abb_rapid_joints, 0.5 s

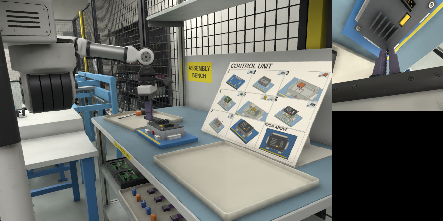R joints -80 109 91 119 74 80 -165, 635 142 928, 0 0 -100, -79 -62 0, 8. Torso joints 608. Base. Camera 48 -628 1145, 65 74 -20, 75 -66 -5
MoveAbsJ [-80.3,109.1,91.3,119.1,73.6,80.1,-165.1], vmax, fine, tool0;
g_MoveTo 7.5;
Set_torso [608.1];
Set_base [0.0,0.0,0.0];

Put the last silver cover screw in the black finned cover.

MoveAbsJ [-79.9,108.2,93.1,119.0,75.2,79.0,-165.2], vmax, fine, tool0;
g_MoveTo 0.0;
